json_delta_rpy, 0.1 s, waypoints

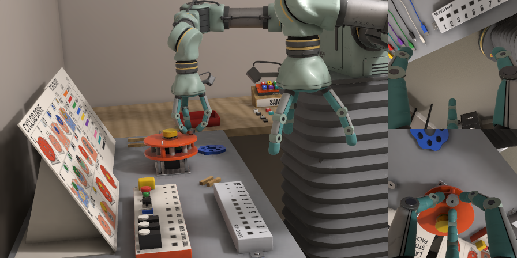R 472 -83 108, 0 0 -100, -5 100 0, 32, tips 0 -25 146, 20 12 146, -21 12 146. L 378 509 209, 0 0 -100, 0 -100 0, 142, tips 0 82 147, 71 -41 147, -71 -41 147. Base. Camera 780 1525 494, -19 -95 -23, -98 21 -6

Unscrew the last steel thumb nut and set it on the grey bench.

{"right": {"position": {"x": -0.1, "y": 0.3, "z": -3.2}, "rotation": {"roll": 0.0, "pitch": 0.0, "yaw": 0.1}, "grip": 0.16, "thumb": {"thumb_x": 0.0, "thumb_y": 5.3, "thumb_z": 0.0}, "index": {"index_x": -4.4, "index_y": -2.3, "index_z": 0.0}, "middle": {"middle_x": 5.0, "middle_y": -2.6, "middle_z": 0.0}}, "left": {"position": {"x": 0.2, "y": -0.9, "z": 0.3}, "rotation": {"roll": 0.1, "pitch": -0.1, "yaw": 0.0}}, "base": {"forward": -0.7, "left": -0.3, "turn_left": 0.0}}
